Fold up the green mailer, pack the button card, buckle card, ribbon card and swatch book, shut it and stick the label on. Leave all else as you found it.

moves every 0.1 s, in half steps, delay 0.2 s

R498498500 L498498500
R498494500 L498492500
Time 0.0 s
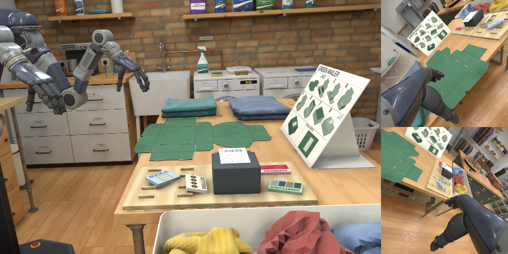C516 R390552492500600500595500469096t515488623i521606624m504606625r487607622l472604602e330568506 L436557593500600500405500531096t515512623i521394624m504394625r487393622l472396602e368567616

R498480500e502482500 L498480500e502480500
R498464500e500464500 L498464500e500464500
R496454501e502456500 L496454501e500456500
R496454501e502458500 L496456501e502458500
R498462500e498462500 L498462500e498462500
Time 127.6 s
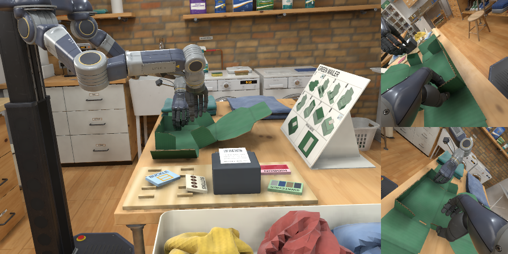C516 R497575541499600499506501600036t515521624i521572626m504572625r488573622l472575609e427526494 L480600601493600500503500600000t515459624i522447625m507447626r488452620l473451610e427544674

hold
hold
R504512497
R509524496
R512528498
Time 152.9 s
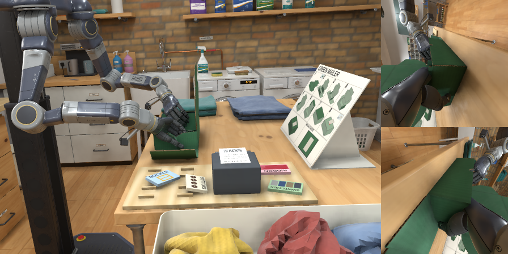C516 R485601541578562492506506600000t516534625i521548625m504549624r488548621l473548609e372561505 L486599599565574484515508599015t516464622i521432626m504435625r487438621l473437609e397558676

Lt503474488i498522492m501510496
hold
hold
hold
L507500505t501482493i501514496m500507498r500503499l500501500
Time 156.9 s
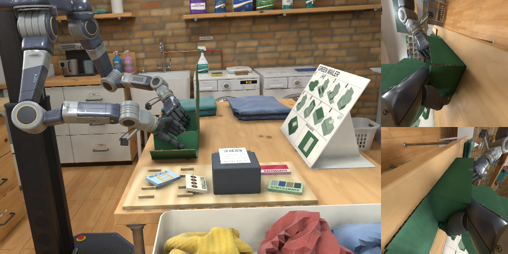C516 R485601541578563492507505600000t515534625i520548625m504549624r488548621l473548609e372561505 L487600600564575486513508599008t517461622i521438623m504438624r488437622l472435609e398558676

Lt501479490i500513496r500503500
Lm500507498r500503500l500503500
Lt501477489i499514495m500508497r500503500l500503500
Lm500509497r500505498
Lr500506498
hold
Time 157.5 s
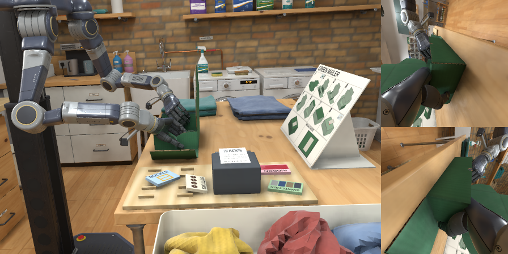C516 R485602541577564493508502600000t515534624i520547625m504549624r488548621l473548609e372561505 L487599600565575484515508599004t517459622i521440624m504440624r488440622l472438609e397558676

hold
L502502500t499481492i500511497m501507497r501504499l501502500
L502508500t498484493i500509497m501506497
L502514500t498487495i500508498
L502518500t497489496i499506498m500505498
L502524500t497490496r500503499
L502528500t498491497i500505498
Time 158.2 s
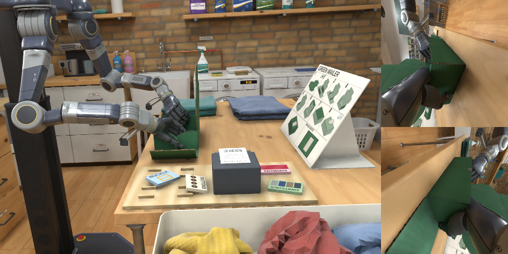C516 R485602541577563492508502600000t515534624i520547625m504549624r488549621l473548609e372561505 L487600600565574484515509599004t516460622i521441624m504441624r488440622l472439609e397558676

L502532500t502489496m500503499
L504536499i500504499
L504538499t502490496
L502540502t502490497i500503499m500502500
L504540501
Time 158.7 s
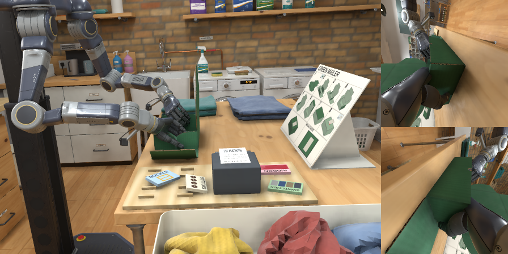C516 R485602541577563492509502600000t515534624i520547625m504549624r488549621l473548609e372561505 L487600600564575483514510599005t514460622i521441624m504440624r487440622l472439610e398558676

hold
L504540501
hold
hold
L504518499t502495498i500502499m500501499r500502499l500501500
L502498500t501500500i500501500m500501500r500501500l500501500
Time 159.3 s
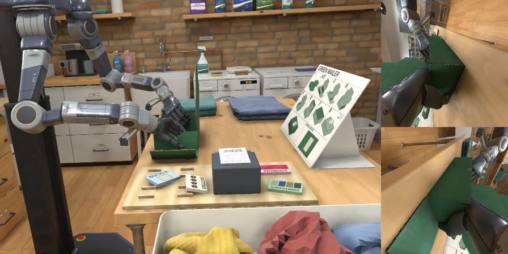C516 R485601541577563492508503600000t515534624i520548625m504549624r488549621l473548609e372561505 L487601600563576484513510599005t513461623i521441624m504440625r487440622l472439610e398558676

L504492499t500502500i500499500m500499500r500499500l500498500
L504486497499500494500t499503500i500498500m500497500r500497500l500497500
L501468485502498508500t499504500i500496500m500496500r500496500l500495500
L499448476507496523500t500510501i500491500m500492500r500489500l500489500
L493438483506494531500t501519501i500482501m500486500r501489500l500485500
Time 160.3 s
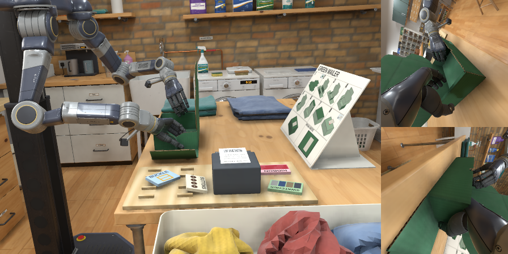C516 R485602541577564493508502600000t515534624i520547625m504549624r488548621l473548609e372561505 L485583598540591491507507599064t515494624i521412626m504417625r488418623l472412609e414550680

L497500431506486531500e565472457
L499512425506486531500
L499536435507488527500
L498562449506490519500
L498584472502494510500
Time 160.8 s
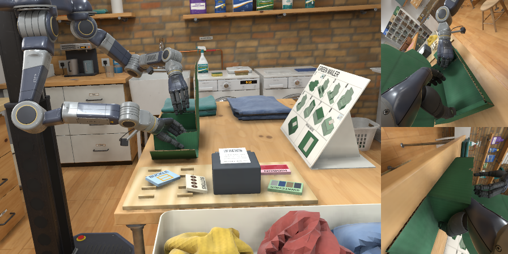C516 R485602541577564493508501600000t515534624i520547625m504549624r488548621l473548609e372561505 L482580585510600498495502600074t515498624i521408626m504409625r488408621l472406608e432541671

L498594490
L498574498
L500548500e491510496
L500524500
hold
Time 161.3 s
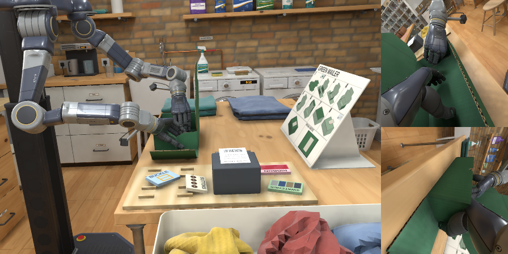C516 R485602541577564493508501600000t515534624i520547625m504549624r488548621l473548609e372561505 L481600578500600501490499599074t515498624i521408626m504409625r488408621l472406608e431546661

Lm500499501
hold
hold
L500510498
L500516498
L500520500
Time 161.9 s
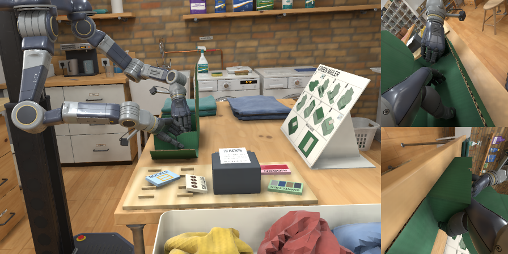C516 R485602541577564492508502600000t515534624i520547625m504549624r488549621l473548609e372561505 L482603578501600500490500599075t515498624i521408625m504409625r488408621l472406608e431546661

L500524500m500498501
hold
Lt500499501m499497502
hold
Lm499496502
R504502497500500500500 Lm499495501
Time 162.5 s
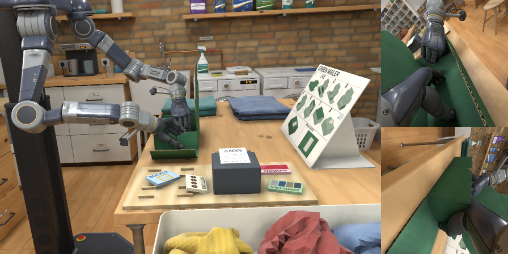C516 R485602541577564492508502600000t515534624i520547625m504549624r488549621l473548609e372561505 L482603577501600499490501599074t515499624i521409626m504410625r488408621l472406608e431546661

Lt500498500m499494501
Li500499499
Lm499493501
Li499498500m499492502
R502502500500500500500 Lt499497501i500500501
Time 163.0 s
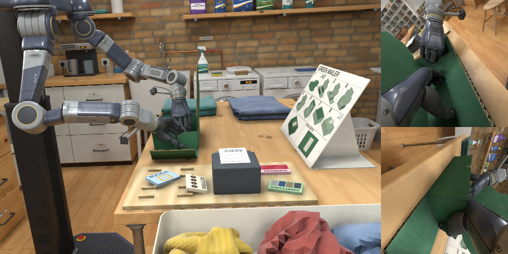C516 R485601541576565492509502600000t515534624i520547625m504550624r487549622l473548609e372561505 L482603577501600499490501599075t515500624i521409625m505411625r488408621l472406608e431546661

Lt499496500m498491502
hold
Lt499496500m498490502
Lm498490502
R502502500 Lt499496501i500502500m498489502
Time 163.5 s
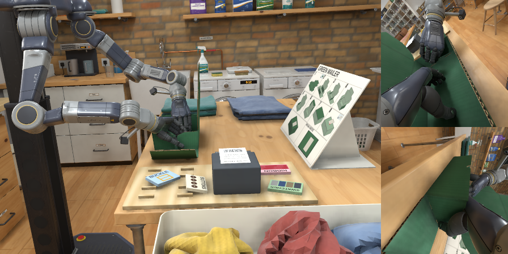C516 R485601541576564492509502600000t515534624i520548625m504550624r487549622l473548609e372561505 L482603577501600500490501599076t515500624i521407626m505411625r488408621l472406608e431546661

Lt499495501
Lm497488502
hold
Rt500507498i500497499 L498526502
Rt500502500i500499500 L498528502m497488501
Rt500499500i500501500m500501500r500501500l500501500 Lt499496500i500499500m497487501
Rt500498500i500502501m500503500r500503500l500503500
Rt500497499i500504500m500504500r500504500l500504500
Rt500496499i500509501m500508500r500508500l500507500
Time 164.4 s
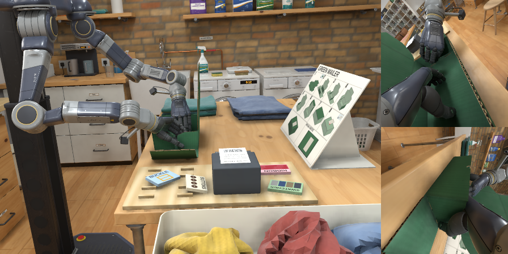C516 R485601541576564492509502600001t515533625i521548625m504550624r487549621l473549609e372561505 L482603578501600500490501599074t515498625i521409626m504410625r488408621l472406608e431546661

Rt501487499i500520501m500515500r500514500l499520500 Lm498487501
Rt500484500i500522501m500519501r500517500l499519501
Rt500490501i500515500l500516500 Lm497486501
Rt500499500i500509499m500508500r500510500l501509500
Rm500503500
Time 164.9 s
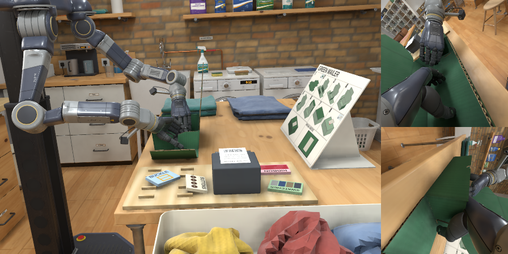C516 R485601541576564492509502600031t515520624i520565626m504566625r487565621l472568610e372561505 L482603578501600499490501599074t515498624i521408626m504409625r488408621l472406608e431546661

hold
Rt500501500 Lm498485501
Lt500497500
hold
hold
Lm497485501
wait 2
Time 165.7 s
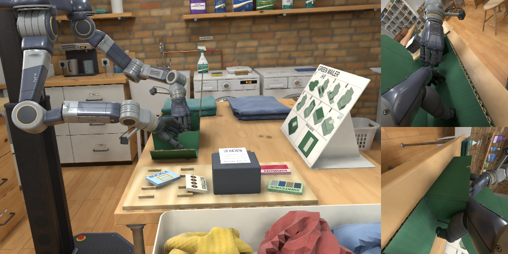C516 R485601541576564492509502600040t515519624i521574625m504574625r487575621l473577610e372561505 L482603578501600499490501599074t515498624i521408626m504409625r488408621l472406608e431546661

R505504497 Lm497484501
Lt499497501
L500528500
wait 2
R501490496504498507500
R501474494507496517500 L498526500
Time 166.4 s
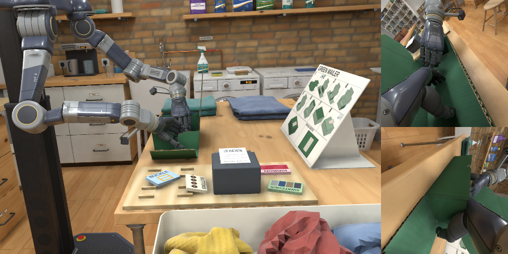C516 R486601541576564492509502600040t515519624i521574625m504574625r487575621l473577610e373561505 L482603578501600499490501599075t515498625i521408626m504408625r488408621l472406608e431546661

R503458493507498525500
R503450495504500530500 Lt500496500i500501500m500497500
R505446497502502532500 Lt500491500i500504500m501502500
R505446497503500534500 Lt500485500i500507500m501505500
R505450495505500534500
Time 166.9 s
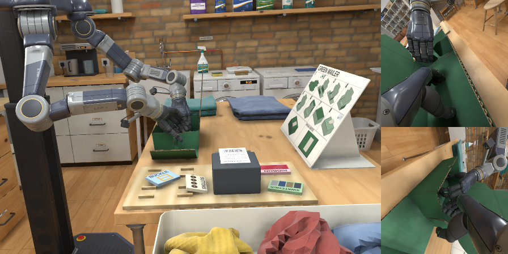C516 R485592540561579496507500600040t515519624i521574625m504574625r487575621l473577610e381556496 L482603577501600500490501599076t515499624i521408626m504406625r488408621l472406608e431546661

R504454489506500531500 Lt500488501i500505501
R498464470510500529500 L497526505t500492501i500503501m500502501
R490478449515500526500 Lt500494501i499501501
R484498428522500518500 Lt499496500i499501500
R481514412525502513500e479496488 Lt499497500i499500500m500501500
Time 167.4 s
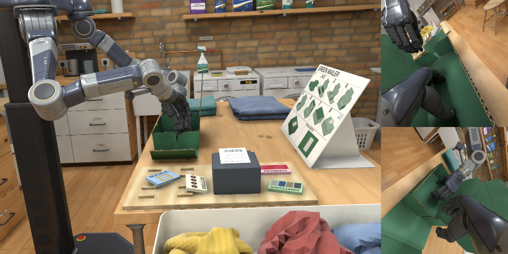C516 R484580535535594501508496600040t515519624i521574625m504574625r487575621l473577610e396545486 L482603577501600500490501599074t516498625i522410626m504408625r488408621l472406608e431546661

R479520404527502511500 Lt499495500i500501500
R479518404525500511500 Lt499496500
R477518407525500511500 Lt499497500i499500500
R479518414523502512500
R488512449514502507500 Lt499498501i500499500
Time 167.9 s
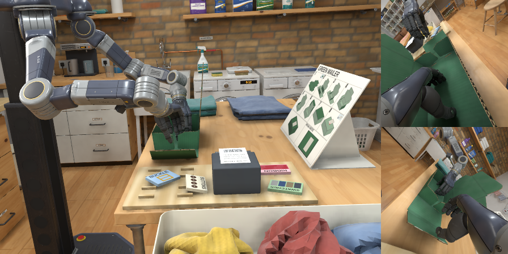C516 R478583511523594525510473596040t515519624i521574625m504574625r487575621l473577610e393543483 L482603577501600499490501599074t516498624i521410626m504408625r488408621l472406608e431546661

R497504486
Lm500500501
Lt499498500
hold
hold
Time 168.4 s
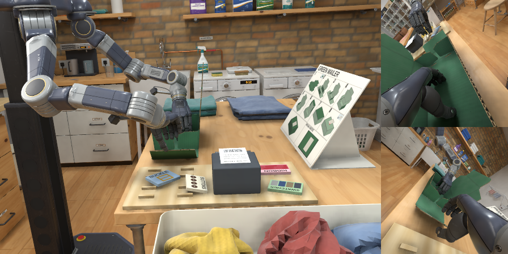C516 R476585502519592533512464593040t515519624i521574625m504574625r487575621l473577610e395541483 L482603577501600500490500599074t516499625i521410625m504409625r488408621l472406608e431546661

hold
R498500502
hold
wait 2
R504518511500498500500e506498501
R506534519500496500500
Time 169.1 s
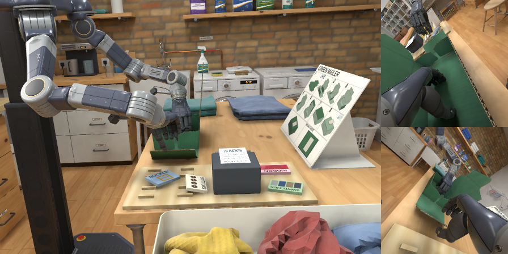C516 R475585502519593532513465593040t515519624i521574625m504574625r487575621l473577610e395541483 L482603577501600499490501599074t516499624i522410625m504409625r488408621l472406608e431546661

R505536524
R505532527
R504532530
R502530530500500500500
R500518520
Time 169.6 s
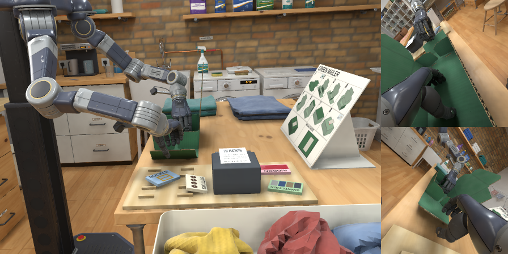C516 R477593508519593533511465593040t515519624i521574625m504574625r487575621l473577610e397543485 L482603577501600499490501599074t516499624i522410625m504409625r488408621l472406608e431546661

hold
hold
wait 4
R500498500
hold
hold
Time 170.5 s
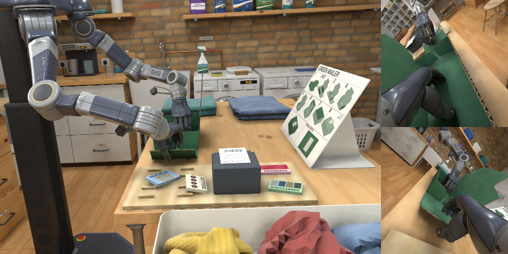C516 R477596511519593533511465593040t515519624i521574625m504574625r487575621l473577610e397545487 L482603577501600499490501599074t516499624i522410625m504409625r488408621l472406608e431546661

hold
Rt500505500i500496500m500495500r500495500l500497500
hold
Rt500504500i501496500m500495500r500495500l500497500
Rt500504500i501496500m500495500r500495500l500497500
Ri500496500m500495500r500495500l500497500
Rt500504500i500496500m500495500r500495500l500496500
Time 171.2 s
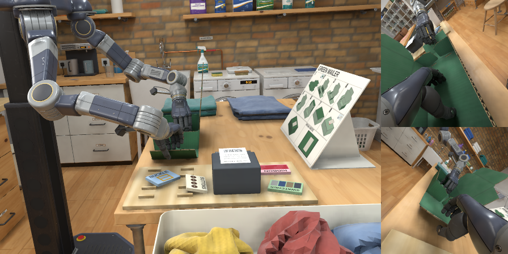C516 R477596511519593533511465593031t515524624i521570625m504569625r487570621l473574610e396545487 L482603577501600499490501599074t516499624i522410625m504409625r488408621l472406608e431546661

Rt500504500i500496500m500495500r500495500l500496500
Rt500504500i500496500m500495500r500495500l500496500
Rt500504500i500496500m500495500r500495500l500495500
Rt500504500i500496500m500495500r500495500l500495500
Rt500504500i500496500m500495500r500495500l500494500
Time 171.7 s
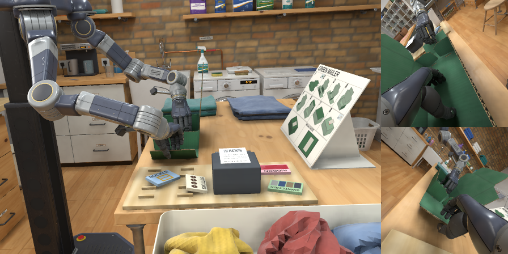C516 R477596511519593533511465593018t515529624i521564625m504561625r487561621l473568610e396545487 L482603577501600499490501599074t516499624i522410625m504409625r488408621l472406608e431546661

Rt499504500i500496500m500495500r500495500l500494500
Rt499504500i500495500m500495500r500495500l500494500
Rt500505500i500495500m500496500r500496500l500494500
Rt500499500i500495500m500499500l500494499
Ri500495500
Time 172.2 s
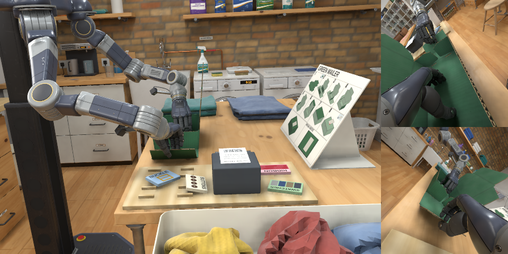C516 R477596511519592533511465593006t515535624i521557625m504554626r487553622l473559610e396545487 L482603577501600499490501599074t516499624i522410625m504409625r488408621l472406608e431546661

Rt501506498i500498499m501497498r500496500l500495500
Rt501516495i499496497m501495498
Rt502523492i499493496m501494497r501497499
Rt502522492i499491496m500493497r501494497
hold
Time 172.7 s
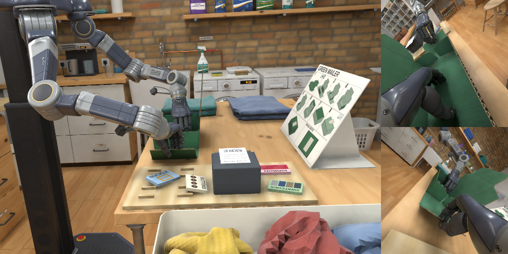C516 R477596511519592533511464593001t515536624i521553625m504553626r487551623l472551610e396545487 L482603577501600499490501599074t516499624i522410625m504409625r488408621l472406608e431546661

Rt502519493
R504492507495502503500
R504474520488502502500i500492497r502493497
R503460526484504503500
R504456530482504503500e487490484
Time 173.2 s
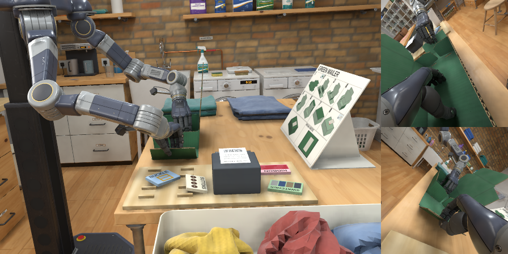C516 R477595512518593532511466593000t515538624i521552624m503552626r486551622l473550609e396545487 L482603577501600499490501599074t516499624i522410625m504409625r488408621l472406608e431546661

R503458534480504504500t502521492i499495498l500499499
R504460540476504505500i499496498
R505462546474504505500m501495498
R506464550474504505500i500497499m501496498
R506468552474506505500t503522491i500498499
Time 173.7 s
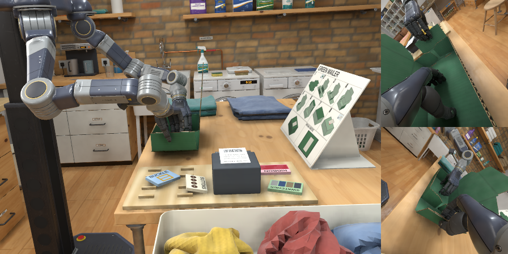C516 R477585519516598513514484598000t515537624i521549624m504551625r487551623l472551609e394542483 L482603577501600499490501599074t516499624i522410625m504409625r488408621l472406608e431546661

R505478556474506505500e535472493
R506484560476506503500i500499499m500497498r502492496e542472498
R506486562476506503500i500501500m500498499
R508492560478506504500i500501501r501493496
R508500551480506504500i500496499m500499500r501494497
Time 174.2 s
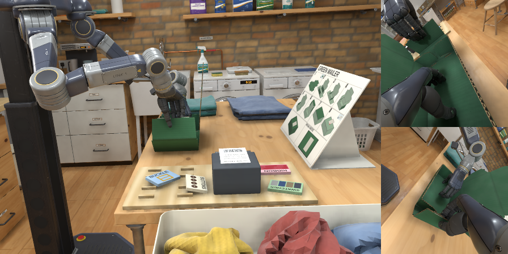C516 R478577532512598487517511598000t514534625i521548623m504550625r487551623l473553610e403535481 L482603577501600499490501599074t516499624i521410625m504409625r488408621l472406608e431546661

R507506544482506503500t504525491
R506506542484504501500m500501500
R507506533490504500500
R505506515496504501500i499499499m500496497l498495498
R505506503
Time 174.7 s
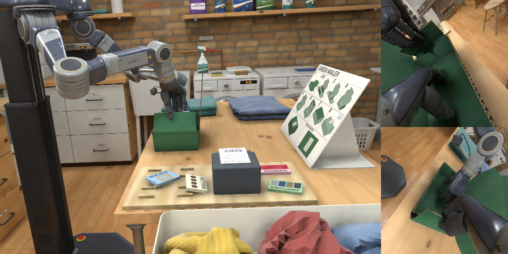C516 R478575544508594467518531593000t514533625i521547623m504550625r488551622l474555610e417529486 L482603577501600499489501599074t516499624i521410625m504409625r488408621l472406608e431546661

Rm500496498
Rt505526490m501498499
R502502500500500500500
Rl497495499
Rm500497499l497496499
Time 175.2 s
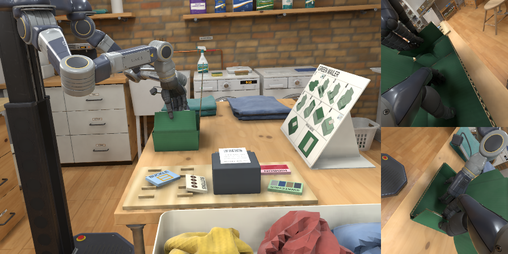C516 R479575546508593465518534592000t514533625i520547622m504549624r488551622l473554610e419528487 L482603577501600499489501599074t516499624i521410625m504408625r488408621l472406608e431546661

R502504502
Rt503516495m500498499r500496498l500498499
Rt500503500i500499500m500500499r500499500l500499500
Rt500499500i500501500m500501500r500501500l500501500
Rt500498500i500503500m500503500r500502500l500502500
Rt500498499i500505500m500504500r500504500l499504500
Rt500496499i500508501m500509500r501507499l499506499
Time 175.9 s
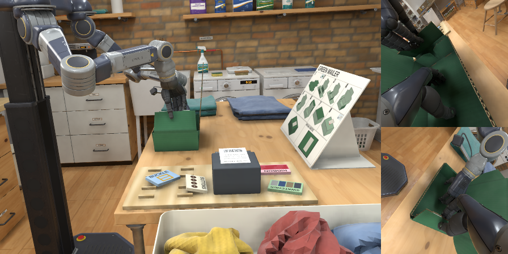C516 R479575547508593464518534592002t514531626i520547622m505550624r488552623l474555610e419528487 L482603577501600499490501599074t516499624i521410625m504408625r488408621l472406608e431546661

Rt501489499i500518503m500515501r501517500l499515499
Rt501482498i501520502m500518501r500519500l498520500
Rt501484498i501518501m500514501r500513500l499516500
Rt501489498m500511500r499509499
R500500500
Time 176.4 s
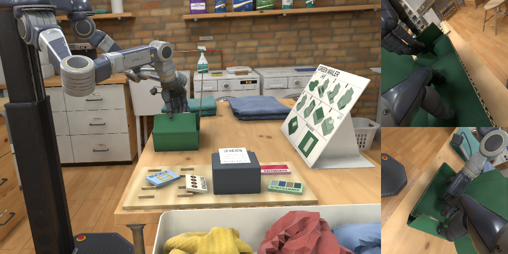C516 R479576546508593465519533592033t515518624i520566625m505566625r488569622l473572610e419529487 L482603577501600499490501599074t516499624i522410625m504408625r488408621l472406608e431546661

Rt500499500i500502500
Rt500503501
Rt500505501
Rt500505501
Rt500505501
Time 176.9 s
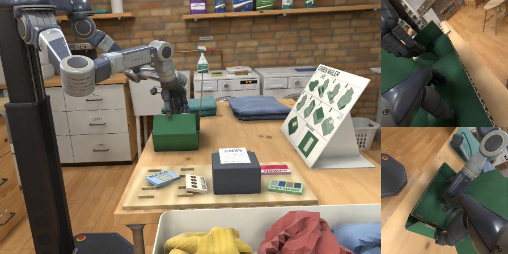C516 R479575546508593465519533592054t515508623i521577625m504577625r487578622l473580609e419529487 L482603577501600499490501599074t516499624i522410625m504408625r488408621l472406608e431546661

Rt500505501
hold
R500496492506500499500t499503500
R500482469522500496500t499503500
R499470451534498495500
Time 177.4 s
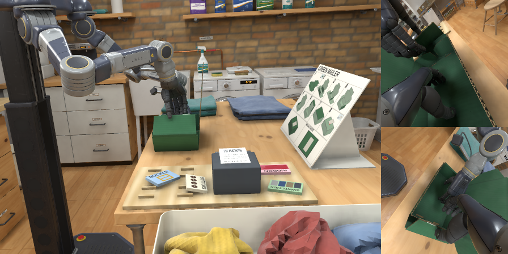C516 R479575546508593465519533592048t516514625i521577625m504577625r487578622l473580609e419529487 L482603577501600499490501599074t516499624i522410625m504408625r488408621l472406608e431546661

R497466445538496495500t500501500
R495472444536494495500t500499500
R493484434536494495500t501500500
R492502420536496495500t501500500e444524493
R490520406534496495500t500501500e451520498
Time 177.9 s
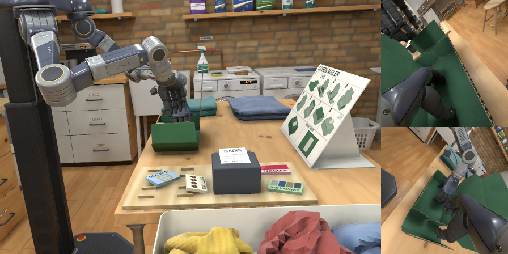C516 R478568535513599493517505598046t515516624i521577625m504577625r487578622l473580609e404534481 L482603577501600499490501599074t516499624i521410625m504408625r488408621l472406608e431546661

R490534400534494495500e468518504
R491544404533494493500e487512507
R497560423527496495500e508508509
R507582464518498497500e525510515
R515584501510498500500
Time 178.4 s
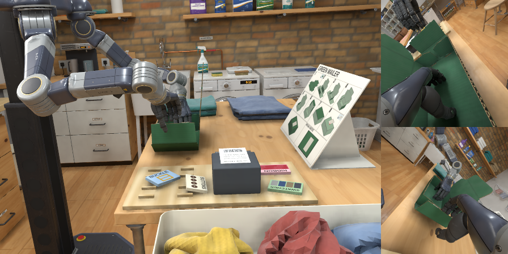C516 R476574511518594528511470595045t515517624i521577625m504577625r487578622l473580609e393540481 L482603577501600499490501599074t516499624i521410625m504408625r488408621l472406608e431546661

R513550526506498501500
R507518535504500499500
R505506538504500499500
R505500536506498499500
R505490536512498498500
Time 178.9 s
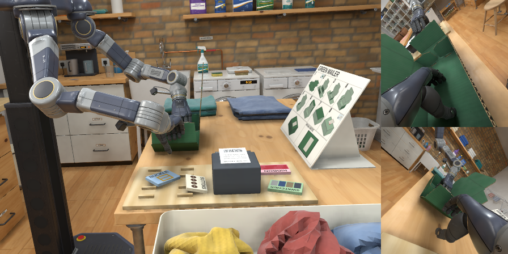C516 R478589511519590539509458590045t515517624i521577625m504577625r487578622l473580609e398543486 L482603577501600499490501599074t516499624i522410625m504409625r488408621l472406608e431546661

R503482538516498497500m499500501
R503478538518498497500
R503480538518498497500
R503488538516498497500i500501501e504508507
R505492536516498499500
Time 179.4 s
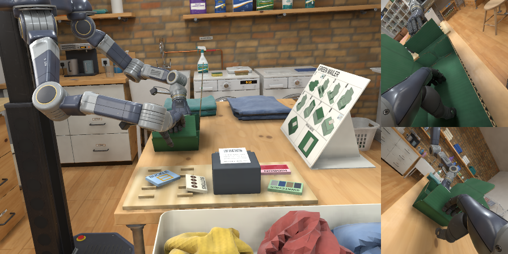C516 R479586521520584550507448585045t515517624i521577625m504577625r487578622l473580609e398547490 L482603577501600499490501599074t516499624i521410625m504409625r488408621l472406608e431546661

R505494536516498499500
R503498536514496497500
R504508532508496498500i500502500
R506516529504496499500
R504520530504496499500
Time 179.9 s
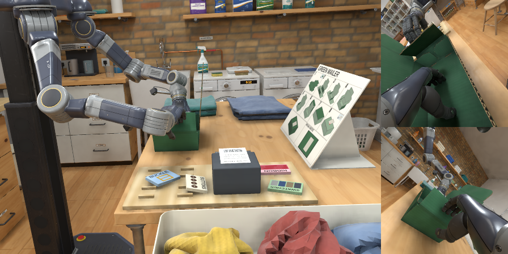C516 R480583531520575563503435576045t515517624i521577626m504577626r487578622l473580609e400549493 L482603577501600499490501599074t516499624i521410625m504409625r488408621l472406608e431546661

R504518530500494500500
R503510534490494502500
R501506535482496502500i501499500
R501506524474498501500m501500500
R502508512470500502500e493492485
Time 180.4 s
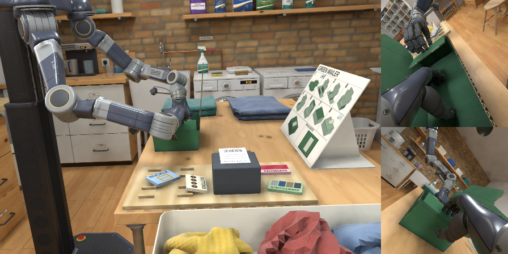C516 R481587540517575564499436576046t515517624i521579626m503577626r487578622l473580609e403550496 L482603577501600499490501599074t516499624i522410625m504409625r488408621l472406608e431546661

R504508509470502502500i500499500e495488483
R502508510470502502500
R502508510470502502500
R502510510470502502500t500499500i499499500
R502512508472502502500m500500499
